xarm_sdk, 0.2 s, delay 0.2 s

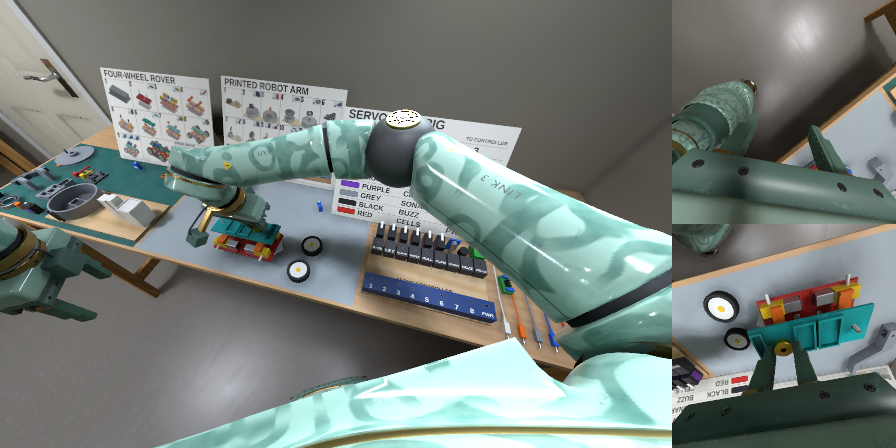R 493 85 121, 26 -15 -95, 48 88 0, 24. L 383 366 144, 0 0 -100, 100 4 0, 69. Base. Camera 134 -18 534, 60 -15 -78, -24 -97 0
right.set_servo_cartesian([493.2, 85.3, 121.0, -179.7, 17.3, 151.6])
right.set_gripper_position(188)
left.set_servo_cartesian([382.7, 365.8, 144.4, 179.9, 0.0, 92.1])
left.set_gripper_position(532)
base.move(0.0, 0.0, 0.0)

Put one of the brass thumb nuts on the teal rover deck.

right.set_servo_cartesian([492.7, 85.6, 118.4, -180.0, 17.2, 151.5])
right.set_gripper_position(305)
left.set_servo_cartesian([382.7, 365.9, 144.4, 179.9, 0.0, 92.1])
base.move(0.0, -0.1, 0.0)
